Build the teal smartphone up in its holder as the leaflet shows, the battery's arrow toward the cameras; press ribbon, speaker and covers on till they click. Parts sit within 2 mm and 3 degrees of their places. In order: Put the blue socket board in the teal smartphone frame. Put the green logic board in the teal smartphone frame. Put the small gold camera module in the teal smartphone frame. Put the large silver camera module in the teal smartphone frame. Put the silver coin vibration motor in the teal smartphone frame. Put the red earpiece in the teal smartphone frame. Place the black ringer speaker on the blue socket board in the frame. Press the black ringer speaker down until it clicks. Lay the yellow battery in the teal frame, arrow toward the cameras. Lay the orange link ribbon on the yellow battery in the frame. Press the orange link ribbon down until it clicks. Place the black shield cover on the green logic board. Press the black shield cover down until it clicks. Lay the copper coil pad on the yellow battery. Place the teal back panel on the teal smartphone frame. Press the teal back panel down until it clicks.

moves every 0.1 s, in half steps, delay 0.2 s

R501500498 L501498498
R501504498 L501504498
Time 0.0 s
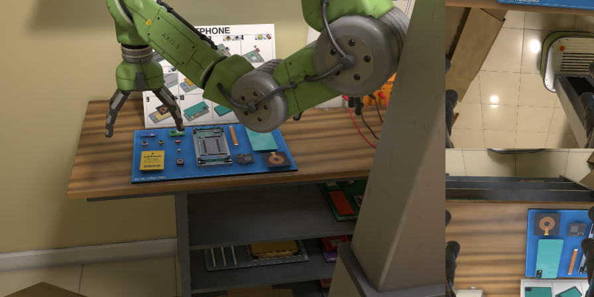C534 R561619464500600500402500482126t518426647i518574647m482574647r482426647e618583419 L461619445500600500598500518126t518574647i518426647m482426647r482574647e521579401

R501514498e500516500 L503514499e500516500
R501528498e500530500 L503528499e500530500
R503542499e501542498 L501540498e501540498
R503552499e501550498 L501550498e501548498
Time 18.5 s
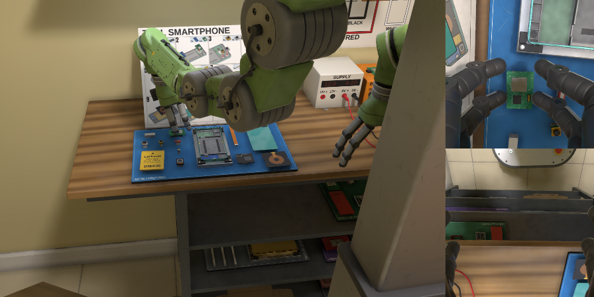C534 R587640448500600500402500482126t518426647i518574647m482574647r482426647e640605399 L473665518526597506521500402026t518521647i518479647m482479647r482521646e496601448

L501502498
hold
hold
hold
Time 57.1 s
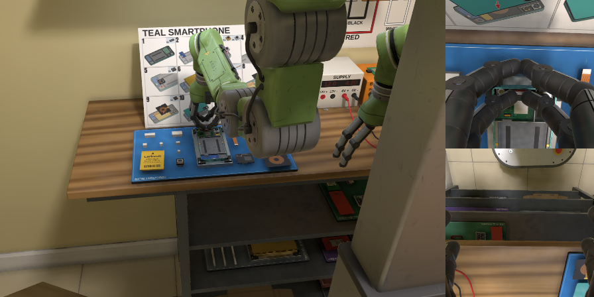C534 R587640448500600500402500482126t518426647i518574647m482574647r482426647e640605400 L490663522497599517599500515000t518506646i518494646m482491647r482510647e514607437

hold
Lt500494497i500510495m500513494r500487494
Lt500499499i500503498m500506497r500494497
Lt500505500i500495500m500498499r500501499
Lt500507501i500492501m500496500r500504500
Lm500495500
Lm500496500r500504500
Lm500498500r500502500
hold
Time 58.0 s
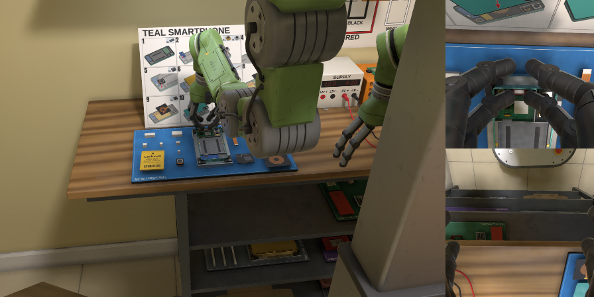C534 R587640448500600500402500482126t518426647i518574647m482574647r482426647e640605400 L490663521497599517599500515009t518513647i518487647m482487647r482513647e514607437

L501496498
L501494498
L501492498
L501492498
L500494500
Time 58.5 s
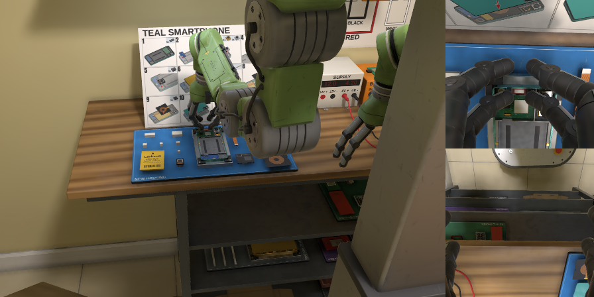C534 R587640448500600500402500482126t518426647i518574647m482574647r482426647e640605400 L491663521497599517599500515010t518513647i518487647m482486647r482514647e514607437

L500496500
hold
hold
L499490497t500502500i500498500m500498500r500502500
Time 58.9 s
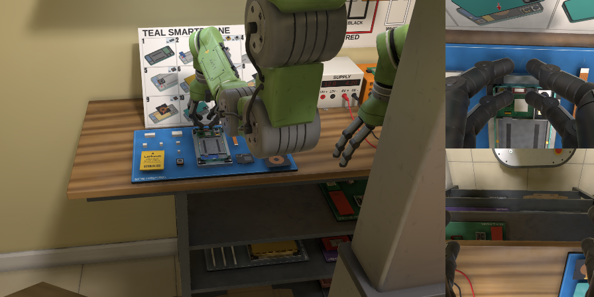C534 R587640448500600500402500482126t518426647i518574647m482574647r482426647e640605400 L490662522497599517599500515010t518513647i518487647m482486647r482514647e514606437

L498482495
L495480484t500502500
L488484468
L475486442
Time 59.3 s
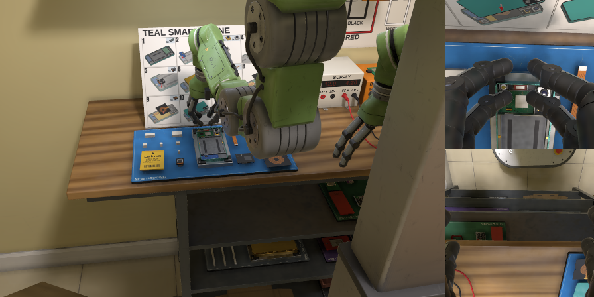C534 R587640448500600500402500482126t518426647i518574647m482574647r482426647e640605400 L490659519497598517599500515014t518515647i518485647m482485647r482515647e514606436

Re500498500 L467490417e501522441
L460494404
L459498403
L459502406
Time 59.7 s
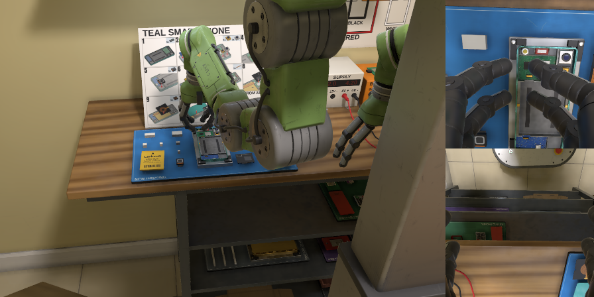C534 R587640448500600500402500482126t518426647i518574647m482574647r482426647e640605399 L483657504497598518599500515014t518515647i518485647m482484647r482516647e515610424

L462506409498502499500
L472512431
L484514456
L491510479
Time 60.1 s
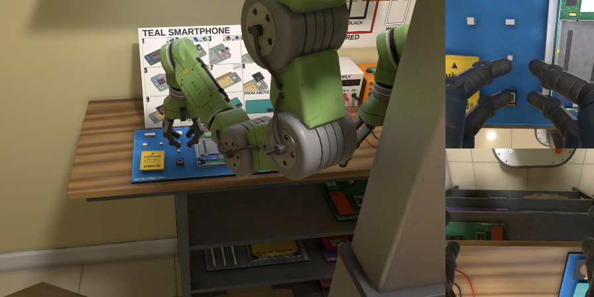C534 R587640448500600500402500482126t518426647i518574647m482574647r482426647e640605400 L475659485498598518599499514015t518515647i518485647m482484647r482516647e517612411

hold
hold
hold
hold
